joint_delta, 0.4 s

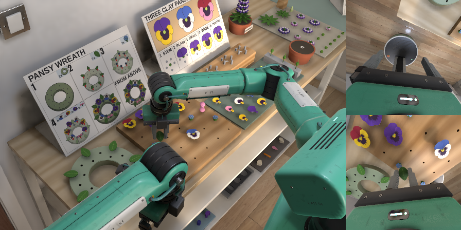R joints 66 53 -67 105 -103 96 -80, 570 -296 92, 1 0 -100, -78 -63 -1, 25. L joints 93 21 -78 128 -80 99 -72, 359 21 232, -1 0 -100, 0 -100 0, 110. Torso joints 580. Base. Camera 144 382 1019, 34 -60 -72, -85 -53 4

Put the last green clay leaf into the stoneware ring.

R536387446520496511209475 L500500501500501500500500 B500500500
